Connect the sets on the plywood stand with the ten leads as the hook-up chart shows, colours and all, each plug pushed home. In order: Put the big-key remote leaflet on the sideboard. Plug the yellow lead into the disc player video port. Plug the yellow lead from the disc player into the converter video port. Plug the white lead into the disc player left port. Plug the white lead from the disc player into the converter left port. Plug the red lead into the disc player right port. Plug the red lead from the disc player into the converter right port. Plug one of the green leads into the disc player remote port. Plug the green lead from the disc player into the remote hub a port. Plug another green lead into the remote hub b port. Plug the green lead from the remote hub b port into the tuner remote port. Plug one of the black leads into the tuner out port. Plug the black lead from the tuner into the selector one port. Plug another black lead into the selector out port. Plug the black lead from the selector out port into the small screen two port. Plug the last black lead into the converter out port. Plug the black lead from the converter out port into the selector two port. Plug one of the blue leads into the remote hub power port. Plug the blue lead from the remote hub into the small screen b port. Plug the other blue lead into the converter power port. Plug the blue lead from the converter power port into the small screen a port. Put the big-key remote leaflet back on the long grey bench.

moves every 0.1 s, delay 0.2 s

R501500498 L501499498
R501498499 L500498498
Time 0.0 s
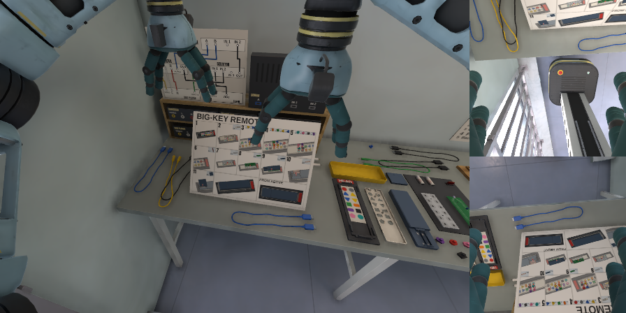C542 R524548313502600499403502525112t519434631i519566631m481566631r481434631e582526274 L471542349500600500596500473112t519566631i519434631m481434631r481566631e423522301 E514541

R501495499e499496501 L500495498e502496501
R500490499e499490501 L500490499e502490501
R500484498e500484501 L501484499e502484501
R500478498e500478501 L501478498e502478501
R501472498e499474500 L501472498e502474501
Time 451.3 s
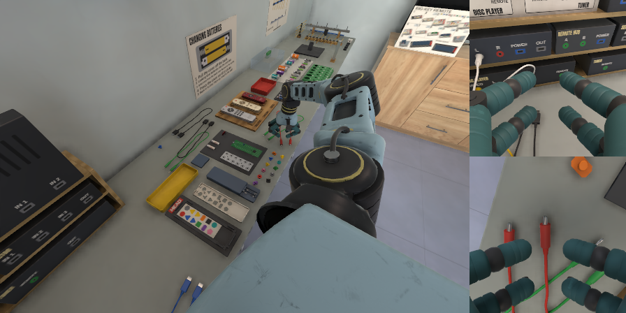C549 R550648408502600499401502510022t518481609i519519609m481519609r481481609e562558340 L384606189433531568572503570020t519518631i519482631m481482631r481519631e456530118 E446549

R502511506
R502512506
R501513505
R501514504
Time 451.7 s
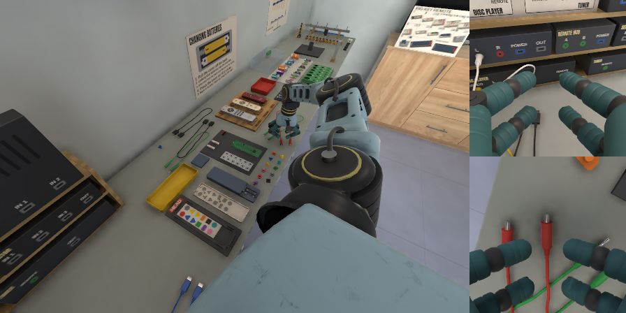C549 R551651409502600499401502510022t518481609i519519609m481519609r481481609e559560341 L384606189433531568572503570020t519518631i519482631m481482631r481519631e456530118 E446549

R501514503
R502514501
R502513500
R501511500
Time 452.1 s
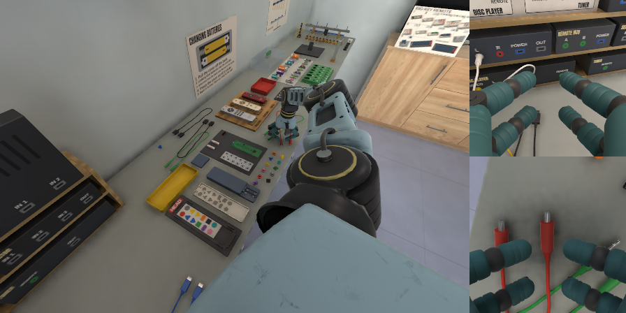C549 R551656411502600499401502510022t518481609i519519609m481519609r481481609e553565343 L384606189433531568572503570020t519518631i519482631m481482631r481519631e456530118 E446549

R501508500
hold
hold
hold
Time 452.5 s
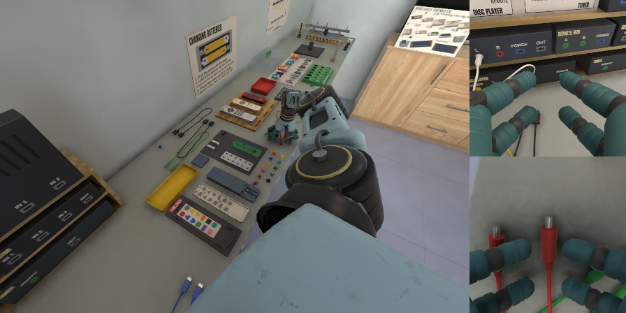C549 R552659411502600499401502510022t518481609i519519609m481519609r481481609e551568343 L384606189433531568572503570020t519518631i519482631m481482631r481519631e456530118 E446549

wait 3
R500500500
hold
R500501499
hold
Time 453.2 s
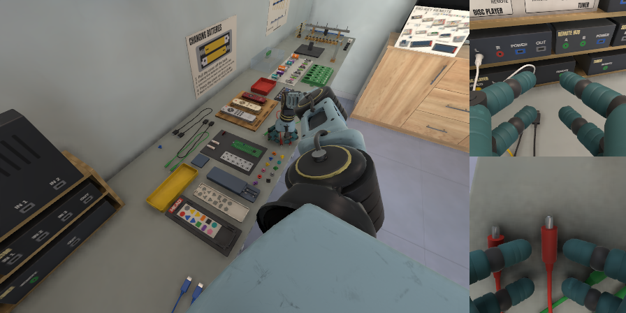C549 R552660411502600499400502510022t518481609i519519609m481519609r481481609e550569343 L384606189433531568572503570020t519518631i519482631m481482631r481519631e456530118 E446549

R500501499
hold
hold
hold
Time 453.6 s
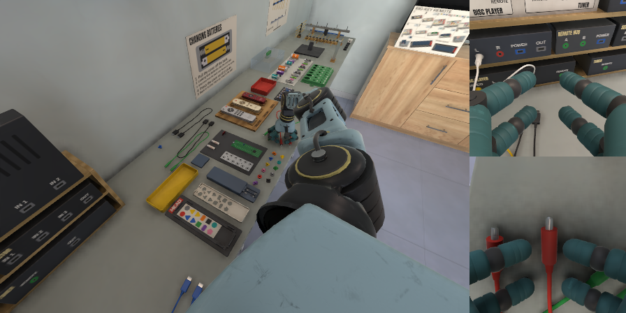C549 R552660411502600499401502510022t518481609i519519609m481519609r481481609e550569343 L384606189433531568572503570020t519518631i519482631m481482631r481519631e456530118 E446549

Rt500505500i500495500m500495500r500505500
hold
Rt500505500i500495500m500495500r500505500
Rt500505500i500495500m500495500r500505500
Rt500505500i500495500m500495500r500505500
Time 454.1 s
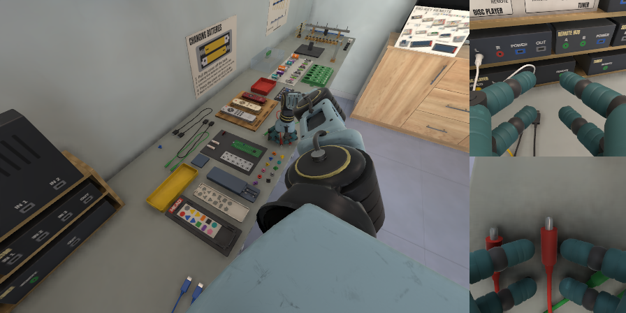C549 R552660411502600499401502510014t518485609i519515609m481515609r481485609e549569343 L384606189433531568572503570020t519518631i519482631m481482631r481519631e456530118 E446549

Rt500505500i500495500m500495500r500505500
Rt500500499i500500499m500495500r500505500
Rt500499499i500501499m500495500r500505500
R500500499m500495500r500505500
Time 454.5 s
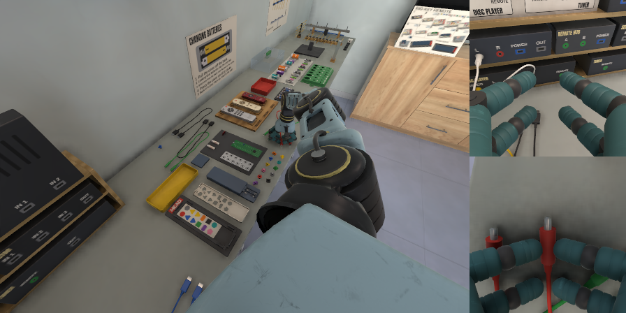C549 R552660411502600499401502510007t518489610i519512610m481511609r481489609e549569343 L384606189433531568572503570020t519518631i519482631m481482631r481519631e456530118 E446549

R500501499t500502499i500497499m500499499r500501499
Rt500504498i500494497m500498497r500503497
hold
hold
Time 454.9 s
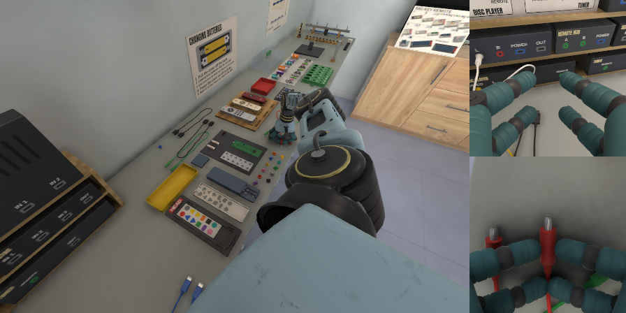C549 R552660411502600499401502510009t518488609i519513609m481507610r481493610e549569343 L384606189433531568572503570020t519518631i519482631m481482631r481519631e456530118 E446549

R500501500
hold
Rr500502498
R501500499
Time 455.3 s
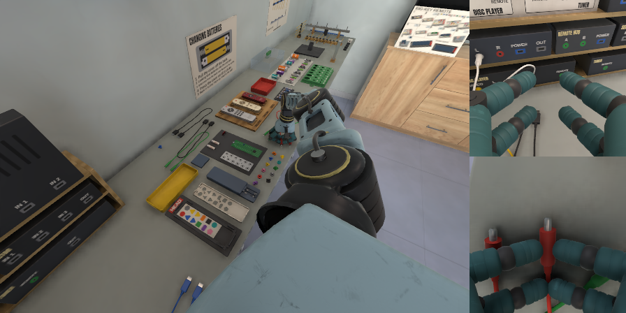C549 R552661411502600499401502510006t518489608i519511609m481507608r481493609e549570343 L384606189433531568572503570020t519518631i519482631m481482631r481519631e456530118 E446549

hold
hold
hold
hold
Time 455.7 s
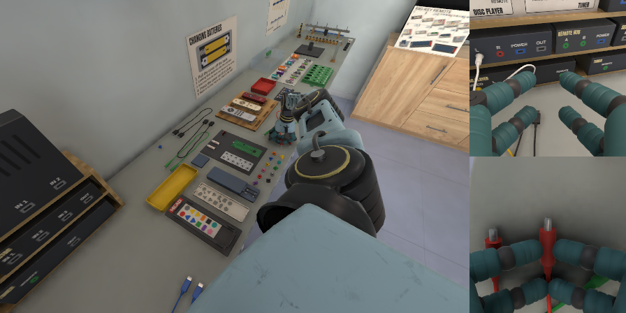C549 R552661411502600499401502510006t518489608i519511608m481507608r481493608e549570343 L384606189433531568572503570020t519518631i519482631m481482631r481519631e456530118 E446549

hold
R500500500
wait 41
R500495499
R500492499
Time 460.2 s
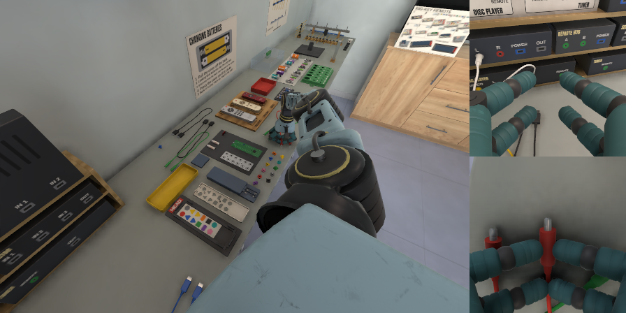C549 R552661411502600499401502510006t518489608i519511608m481507608r481493608e549570343 L384606189433531568572503570020t519518631i519482631m481482631r481519631e456530118 E446549

R501488499
R501487499
R501487499
R500487499
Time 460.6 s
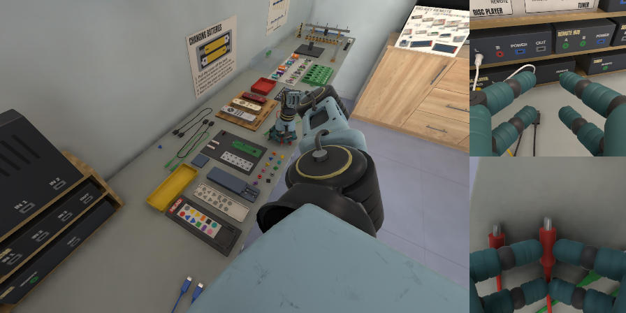C549 R552658411502600499401502510006t518489608i519511609m481507608r481493608e551568343 L384606189433531568572503570020t519518631i519482631m481482631r481519631e456530118 E446549

R500487499
R501487499
hold
hold
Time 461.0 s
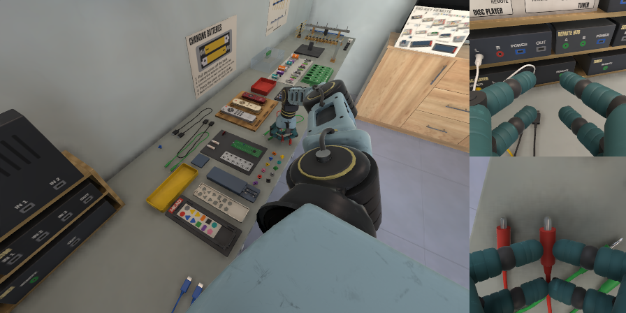C549 R552655411502600499401502510006t518489608i519511609m481507608r481493608e554564343 L384606189433531568572503570020t519518631i519482631m481482631r481519631e456530118 E446549

hold
R500498499
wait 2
R501493501502500500500
R501485503505500500500
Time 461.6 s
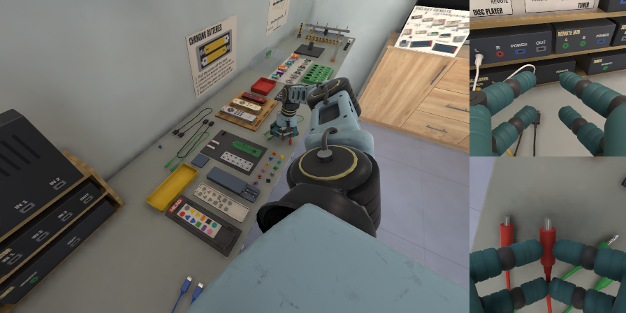C549 R552653411502600499401502510006t518489608i519511609m481507608r481493608e555563342 L384606189433531568572503570020t519518631i519482631m481482631r481519631e456530118 E446549

R502475508509501500500
R504467512512501499500
R505463514514501499500
R504462515515500499500
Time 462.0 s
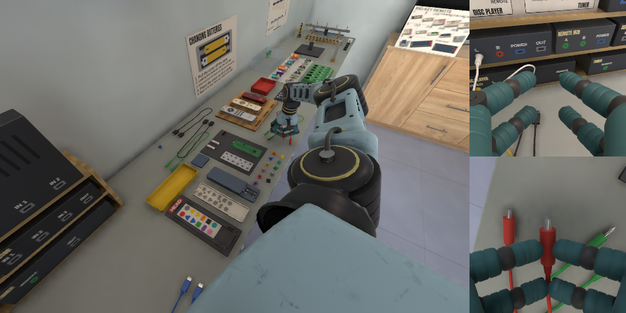C549 R552648413502600505401502510006t518489608i519511609m481507608r481493608e561558340 L384606189433531568572503570020t519518631i519482631m481482631r481519631e456530118 E446549

R504462517514501499500
R505461518512502499500
R507461519511503499500
R508462519511503498500
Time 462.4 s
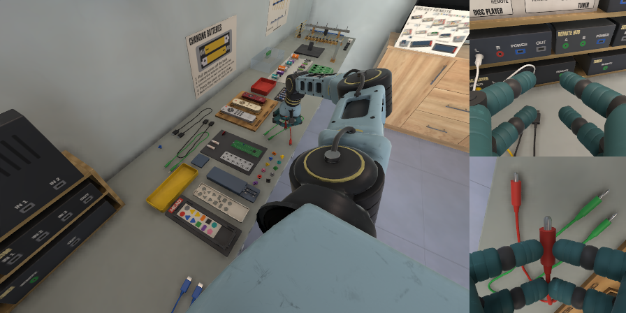C549 R553638418504598519401502511006t518489608i519511609m481507608r481493608e567554337 L384606189433531568572503570020t519518631i519482631m481482631r481519631e455530118 E446549

R509463520511503498500
R509464521511503498500m500497498
R511464521510503498500t500501500r500503498
R511464521510503498500t500501500i500499500
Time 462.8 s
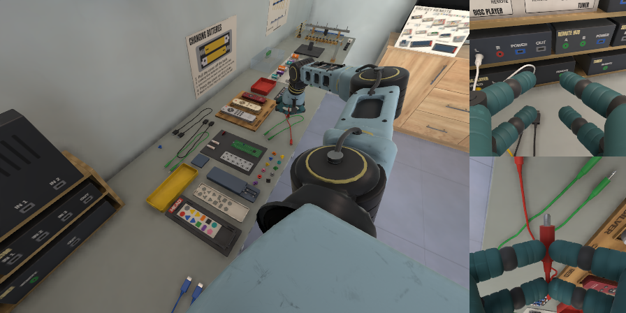C549 R556626425506595530401502514001t518491607i519508607m481507608r481493608e571552335 L384606189433531568572503570020t519518631i519482631m481482631r481519631e456530118 E446549

R511464522511503498500
R510465522511502498500t500501500
R509469520509502499500i500499500
R507476516507502499500
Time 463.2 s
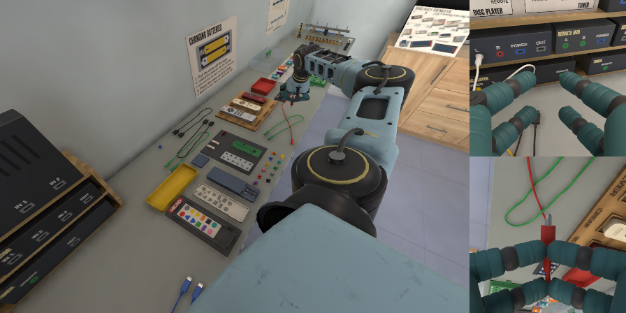C549 R559614432509591540402502518000t518492607i519507607m481507608r481493608e571551335 L384606189433531568572503570020t519518631i519482631m481482631r481519631e456530118 E446549

R504485510t500501500
R502492505503501499500i500499500m500496499
Rr500504498
hold
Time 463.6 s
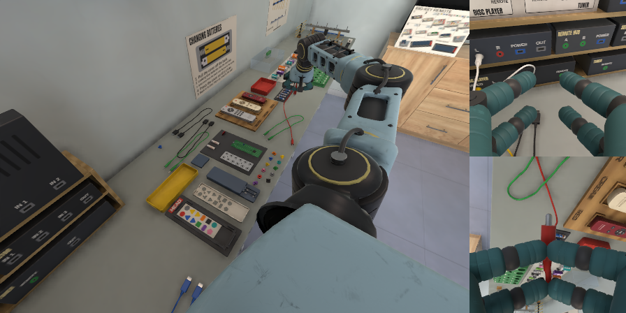C549 R562605439511587547402501520000t518493608i519507607m481507608r481493608e569551336 L384606189433531568572503570020t519518631i519482631m481482631r481519631e456530118 E446549

R500499499501500500500i500498500
Rt500501500
Ri500498499m500496497
Rt500502499
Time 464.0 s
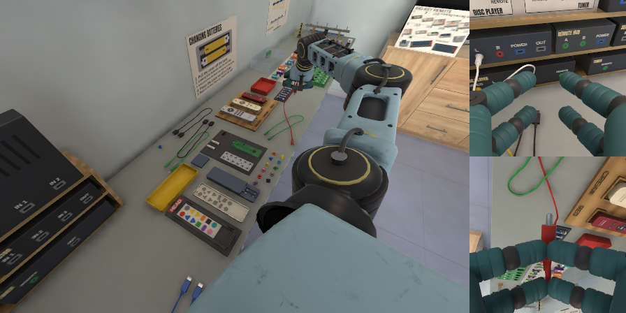C549 R562605439511587548402501520000t518493608i519507607m481506609r481493609e569551336 L384606189433531568572503570020t519518631i519482631m481482631r481519631e456530118 E446549

R500496498 L500497499
R500491498r500505497e500494500 L500492499e500492500
R500484499e500487500 L500486499e500485500
R500477499e500480500 L500479499e500479500
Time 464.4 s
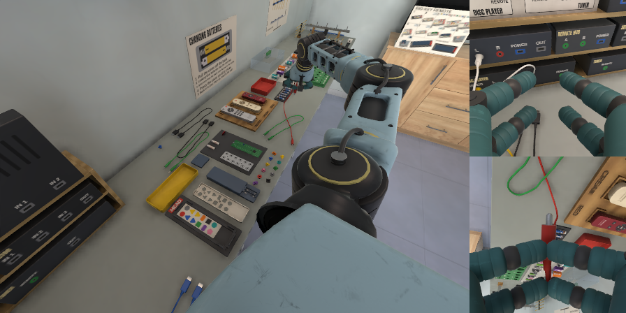C549 R562605439511587548402501520000t519493608i519506607m481506609r481493609e570551335 L384606189433531568572503570020t519518631i519482631m481482631r481519631e456529118 E446549

R500472499e500476500 L500473499e502474501
R500469499e500475500 L500471499e503472501
R500471499e500475500 L500471499e502472501
R500472499e500475500 L500473499e501473500
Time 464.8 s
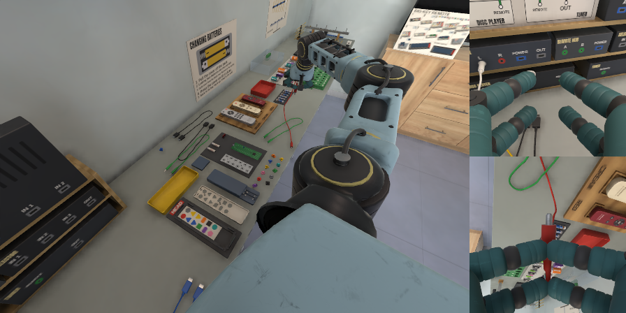C549 R562604439511587548402501520000t519493608i519506607m481506609r481494609e570551335 L384605189433531567572503570020t519518631i519482631m481482631r481519631e456529118 E446549

R500472499e500474500 L500473499e500473500
R500473499e500473500 L500474498e499474499
R500470499e500471500 L500472498e500472500
R500471499e500471500 L500472498e499472500
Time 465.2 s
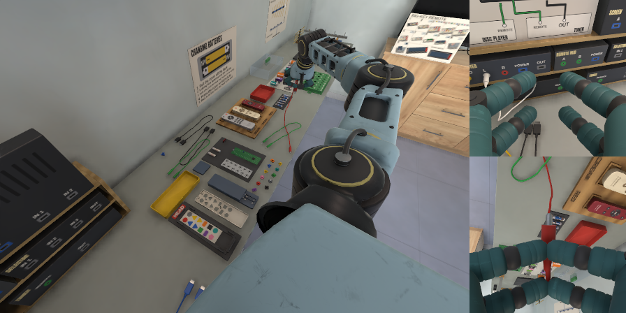C549 R562603439511587548402501520000t519493608i519506607m481506609r481494609e570551335 L384604189433531568572503570020t519518631i519482631m481482631r481519631e457528119 E446549

R500471498e500471500 L500472499e499472500
R500506499e499491501 L500508499e488502497
Re500509500 Le495514498
Re500522500 Le504519501
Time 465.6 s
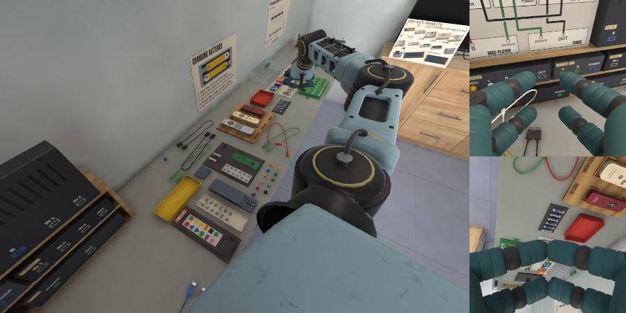C549 R562604439511587549402501520000t519493608i519506607m481506609r481494609e570551335 L384605189433531568572503570020t519518631i519482631m481482631r481519631e456529118 E446549

hold
hold
L501499499
Rt500500502i500500502m500497500r500502500
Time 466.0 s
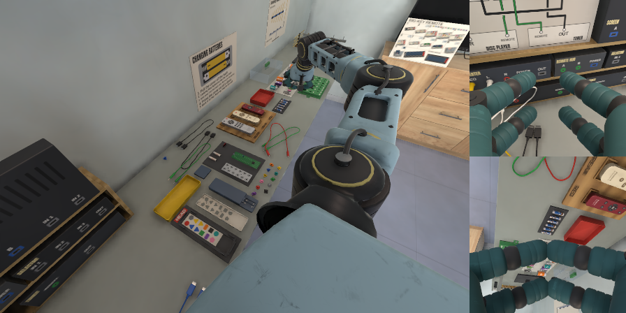C549 R562604439511587548402501520000t519493608i519506607m481506609r481494609e570552335 L384606189433531568572503570020t519518631i519482631m481482631r481519631e456529118 E446549

Rt500490513i500510513m500508512r500492512
Rt500470523i500532524m500531523r500469523
Rt500453521i500548522m500549522r500451522
Rt500453510i500546512m500547512r500453512
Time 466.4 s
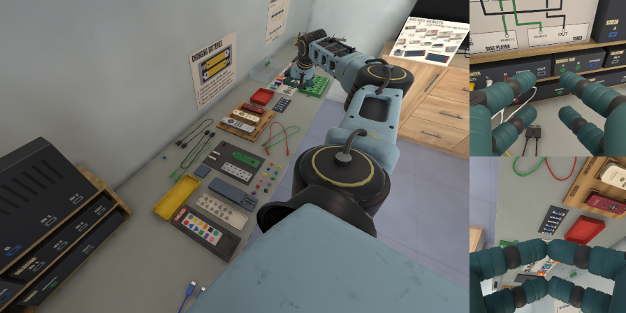C549 R562603439511587549402501520007t519488616i519511615m481510615r481491615e570552335 L384605189433531568572503570020t519518631i519482631m481482631r481519631e457528119 E446549

Ri500535501
Rt500486498m500517498r500483498
Rm500510498r500490498
Rt500498499
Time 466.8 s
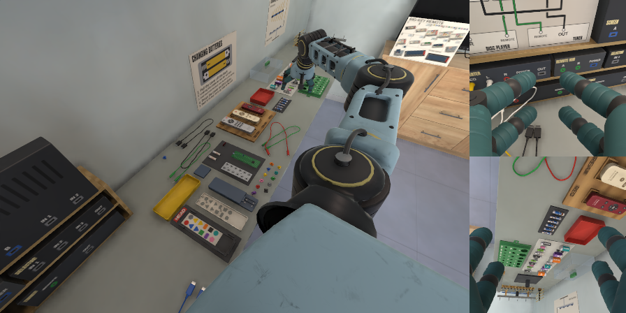C549 R562603439511587548402501520102t519439633i519557633m481556633r481444633e570551335 L384605189433531568572503570020t519518631i519482631m481482631r481519631e457528119 E446549

R497501496500499500500t500504499i500496500m500498499r500502499
R491505488501498500500r500503499
R484512478501496500500t500511500i500488500m500489500r500510500
R477522466502493500500t500505500i500496500m500497500r500503500
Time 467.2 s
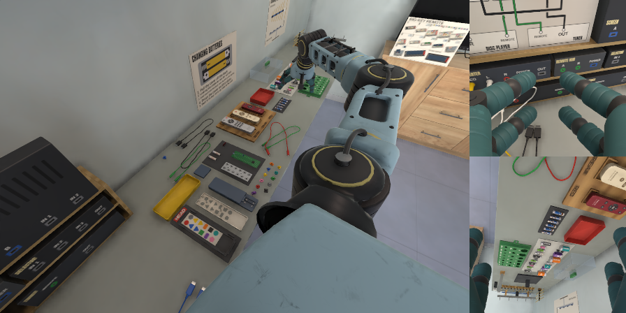C549 R562603439511587549402501520112t519436631i519565631m481564632r481436632e570551335 L384605189433531568572503570020t519518631i519482631m481482631r481519631e457528119 E446549

R472529458501492500500t500505501i500493501m500493501r500507501
R469535456501490500500t500507500i500493500m500493500r500507500
R470537458501490501500t500511499i500489499m500490499r500510499
R472539461501490501500t500510499i500490499m500491499r500509499e513499486
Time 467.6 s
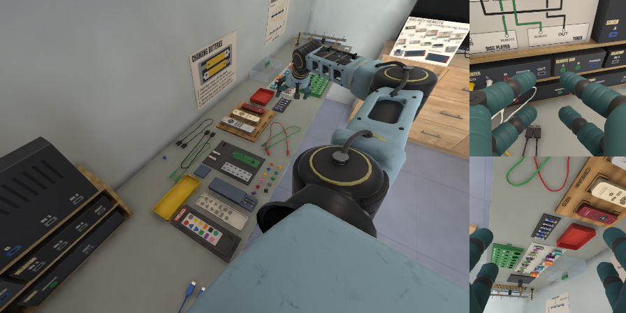C549 R554611429508585551401502513095t519445632i519556632m481555632r481444632e579549328 L384605189433531568572503570020t519518631i519482631m481482631r481519631e457528119 E446549

R476541466501490501500t500511499i500490499m500490499r500510499
R479543470501489500500t500513500i500488500m500489500r500511500
R482545475501490500500t500513500i500488500m500488500r500512500
R485547479500491501500t500512500i500488500m500488500r500512500
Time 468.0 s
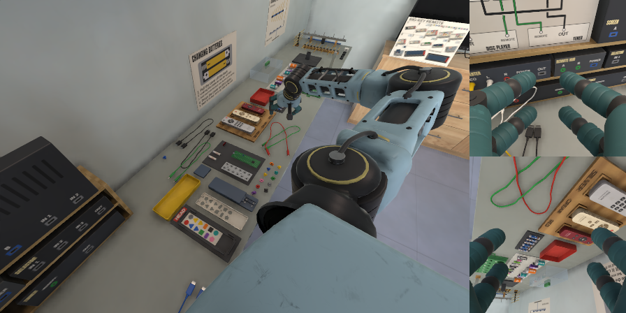C549 R546623417503584554400502503069t519459631i519543631m481544631r481456631e582548324 L384604189433531568572503570020t519518631i519482631m481482631r481519631e457528119 E446549

R487549483500492501500t500512500i500488500m500488500r500512500
R489551486500494500500t500510500i500488500m500488500r500512500
R490553490500494500500t500504500i500489500m500489500r500512500
R490555494500495500500t500503500i500495500m500495500r500505500
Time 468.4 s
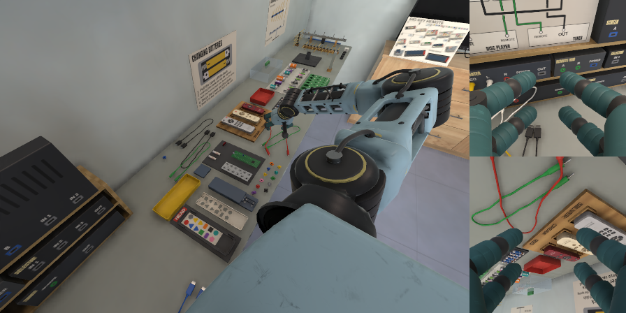C549 R541636411498584555400501494043t519473631i519531631m481532631r481468631e581549326 L384604189433531568572503570020t519518631i519482631m481482631r481519631e457528119 E446549

R490553497500495500500t500502500i500496500m500495500r500505500
R492547498499496500500t500504500i500496499m500495499r500504499
R494536499t500501500i500498500m500497500r500503500
R497521499500498500500t500503500i500495499m500495499r500505499
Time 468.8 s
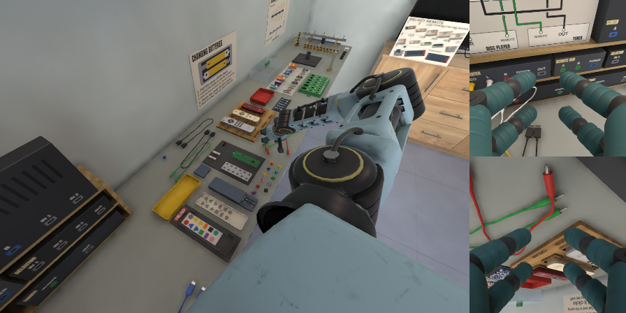C549 R538655409494584554401501487027t519479631i519522631m481522631r481478631e572555334 L384604189433531568572503570020t519518631i519482631m481482631r481519631e457528119 E446549

Rt500499500i500500501m500501500r500501500
Ri500501500m500501500r500499500
Rt500499500
Ri500501500
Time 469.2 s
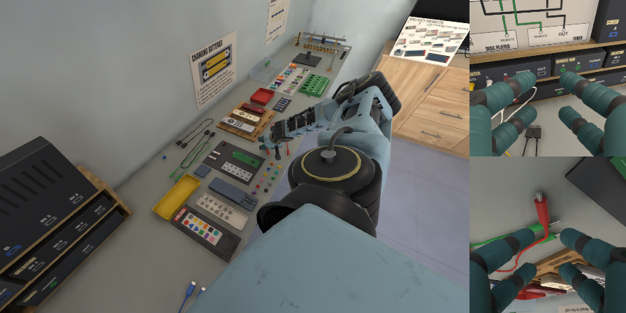C549 R537663409493584554401501485022t519481631i519519631m481519631r481481631e568557336 L384604189433531568572503570020t519518631i519482631m481482631r481519631e457528119 E446549

R500500500
hold
hold
hold
R501500501502499500500
